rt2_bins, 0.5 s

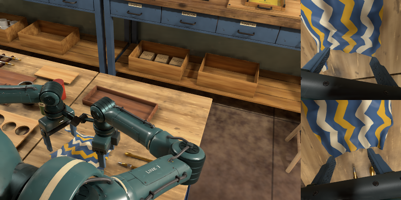R 434 -88 31, 1 1 -100, 100 8 1, 71. L 436 88 35, 0 0 -100, -92 39 0, 89. Base. Camera -148 -415 816, 74 23 -63, 33 -94 4

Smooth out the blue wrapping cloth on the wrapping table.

0 128 127 122 125 131 148 84 128 128 122 128 128 143 48 128 128 128
